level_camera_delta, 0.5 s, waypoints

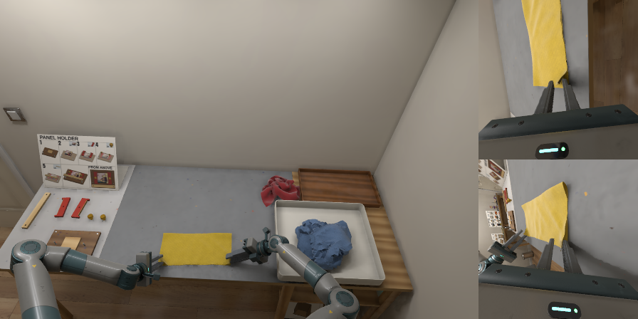R -19 1318 693, -78 62 8, 60 78 -17, 22. L -340 1319 682, 22 73 65, 4 66 -75, 22. Base. Camera 1349, 1 70 71, 100 -2 0

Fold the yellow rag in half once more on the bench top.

R532465497496500476500 L492467467477502503500 B500500500
